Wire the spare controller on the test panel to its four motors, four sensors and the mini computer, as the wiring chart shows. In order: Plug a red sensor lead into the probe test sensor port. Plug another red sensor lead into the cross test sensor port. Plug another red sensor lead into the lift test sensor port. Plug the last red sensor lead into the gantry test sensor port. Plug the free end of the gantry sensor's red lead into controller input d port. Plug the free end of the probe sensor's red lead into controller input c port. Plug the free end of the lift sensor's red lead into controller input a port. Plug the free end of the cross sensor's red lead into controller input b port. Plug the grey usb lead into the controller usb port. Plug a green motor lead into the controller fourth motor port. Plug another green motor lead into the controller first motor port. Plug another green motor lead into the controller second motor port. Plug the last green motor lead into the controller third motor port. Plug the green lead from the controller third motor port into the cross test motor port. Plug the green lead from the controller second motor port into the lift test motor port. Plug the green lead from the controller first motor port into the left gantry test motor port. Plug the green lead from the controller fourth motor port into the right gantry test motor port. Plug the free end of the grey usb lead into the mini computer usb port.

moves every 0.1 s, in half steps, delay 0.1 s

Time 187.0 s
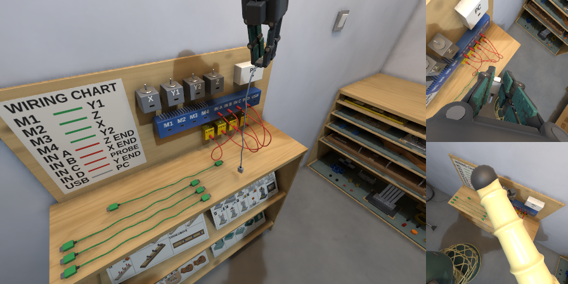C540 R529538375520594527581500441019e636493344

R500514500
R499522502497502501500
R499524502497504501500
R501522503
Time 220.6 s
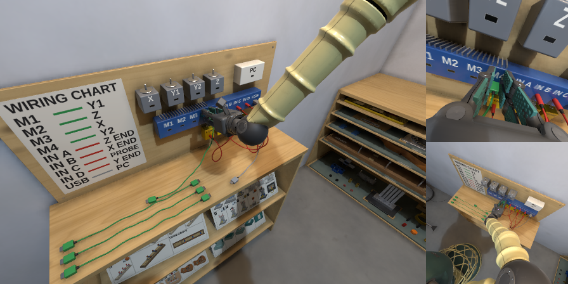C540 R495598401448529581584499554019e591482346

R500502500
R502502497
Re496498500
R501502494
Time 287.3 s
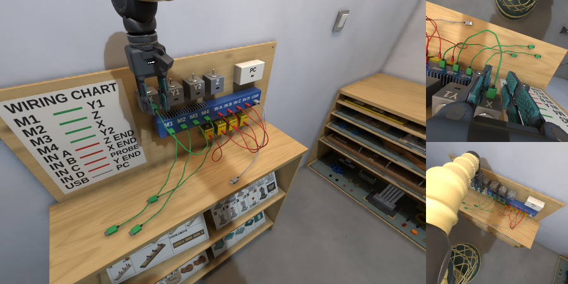C540 R459568365500600500416500446032e556461313

hold
hold
hold
hold
R492500482500490500496
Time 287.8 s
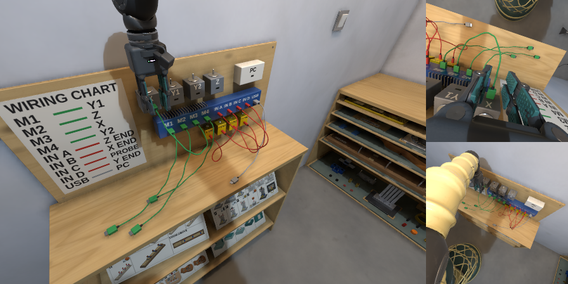C540 R460567365500600500416500446032e556460313

R483502462502480501500
R475506448502474501500
R470510440500468500500
R471514443498466499500
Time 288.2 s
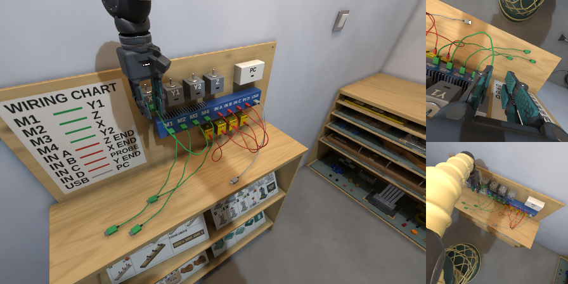C540 R455568355500600500428500431028e555460311

R475516448500464500500
R479518453499464502500
R483520458499466502500
R484526465500466500500e493514519
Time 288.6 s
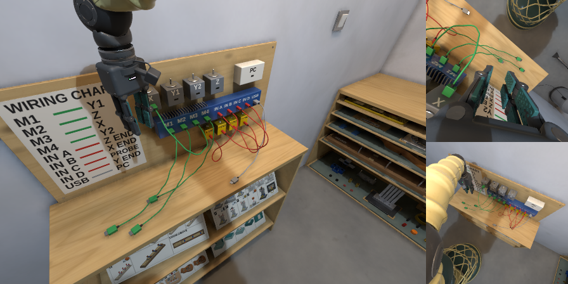C540 R450572345500600500446500416028e553461312

R484532465500464500500
R485540466498464499500
R489542468500466500500
R488548470500466500500
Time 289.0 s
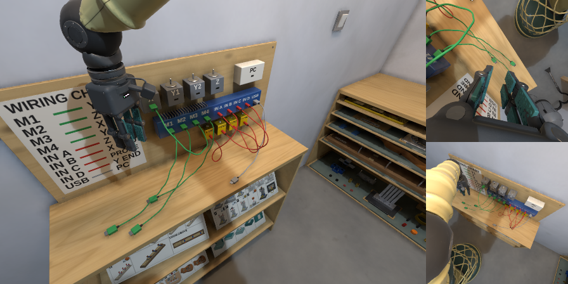C540 R446581337500600500474501404028e550465317

R487550471499466502500
R489556472499466502500
R492558474500466500500
R496560475500464500500e479530527
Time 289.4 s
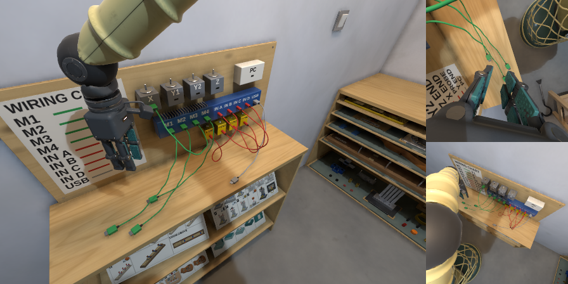C540 R444593331500600500500500400028e545470321

R495560476500464500500e482532531
R497562482500466500500
R497564482500466500500
R497566482500466500500
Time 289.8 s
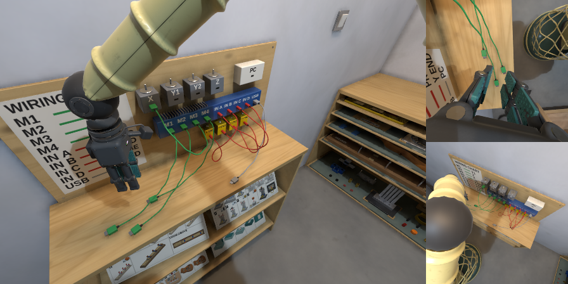C540 R443607327501600500527500404028e540478327

R497568482499466502500
R498572485499464502500
R498576485500464500500e470546524
R500582484500466500500e467550525
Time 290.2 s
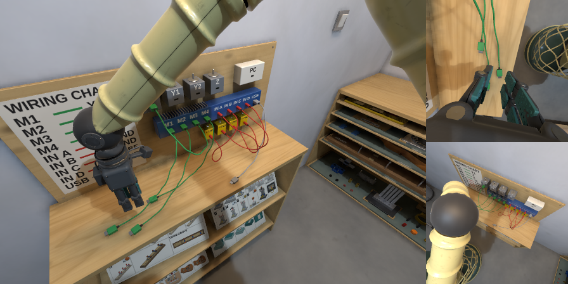C540 R442623323500600500552500414028e533487332

R502584485500468500500e467548520
R503568490502474501500e473538514
R503546495502482501500e482528510
R502522497499490502500e492512505
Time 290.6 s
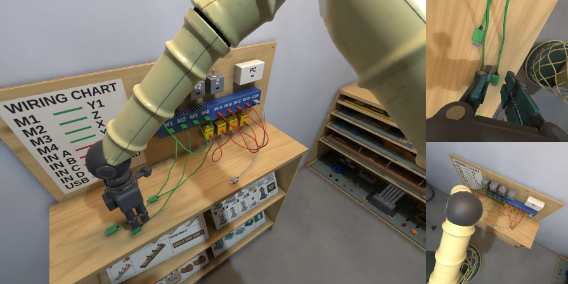C540 R443637321500600500567500425028e527496336

Re497504501
hold
hold
R499504502
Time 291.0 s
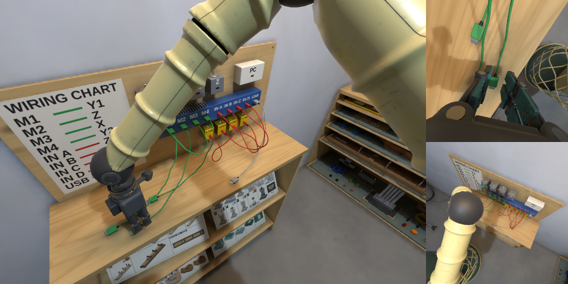C540 R443639321500600500569500427028e527496336

R498510503
R498518503501498498500
R498522503
R499524502502498501500
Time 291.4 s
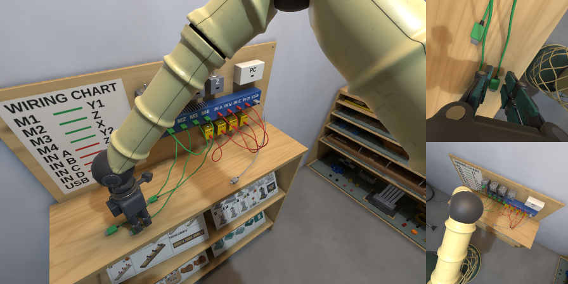C540 R442643322501600500569500428028e525498336

R501522503
R502516501
R500512500
hold
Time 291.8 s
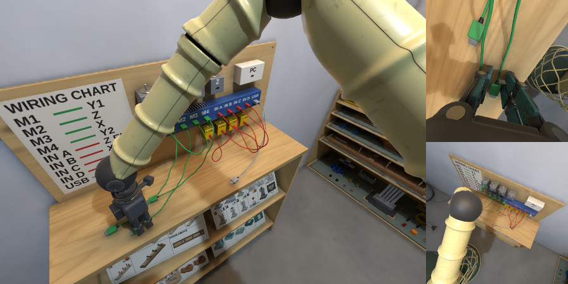C540 R442646322500600500570500428028e523500336

hold
R500502500500500500472
hold
hold
R500502500
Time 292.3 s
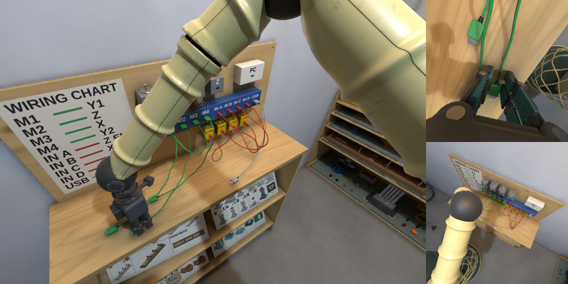C540 R442646322500600500570500428019e523500336

hold
hold
R503478499e513490501
R505452499500502500500e528474500
R510438499500508500500e533462496
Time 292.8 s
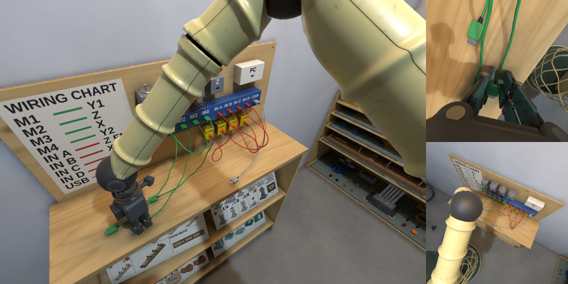C540 R443643322500600500570500428019e526497336

R517442499500516500500e533460492
R526454499498524499500
R533462503498528499500
R541466506500530500500
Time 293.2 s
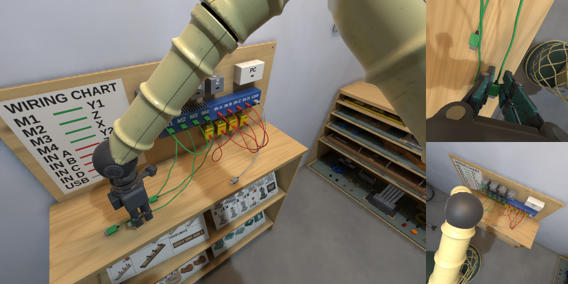C540 R447631322500600500559500419019e534488334

R548472505501532498500
R551476507501532498500
R555480509498532499500
R556480512498532499500
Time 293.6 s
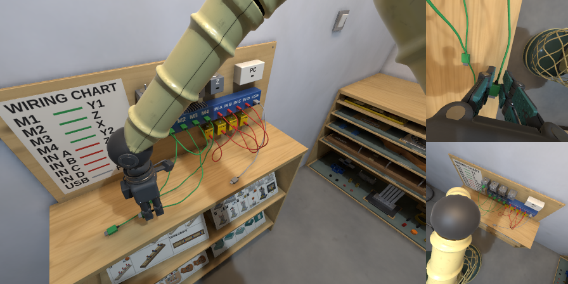C540 R458625323500600501538501407019e541479329

R555482514500532500500
R554484516501532498500e539470488
R555484517500532500500e540474491
R559488521498532499500
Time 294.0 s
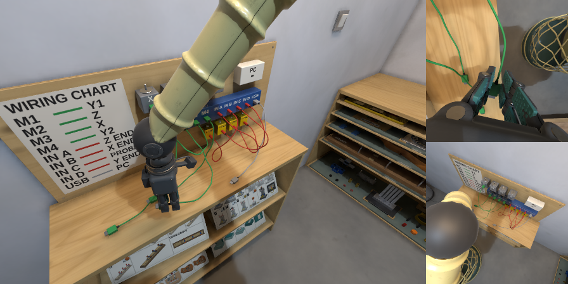C540 R470622326500600500514500401019e550472326

R563490528499532497500
R562490530501532498500
R566490530500532500500
R566488530500532500500
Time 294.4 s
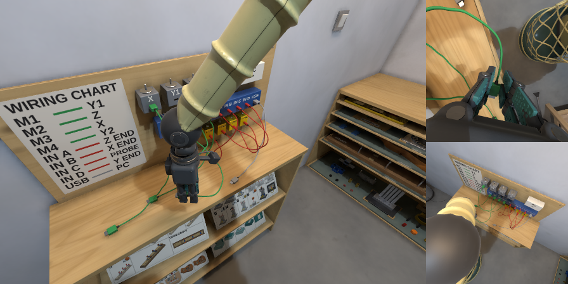C540 R484619332500600500489500401019e560466324

R567488533501532498500
R562486537501532498500e546484493
R560484540501532498500
R560482545501530498500
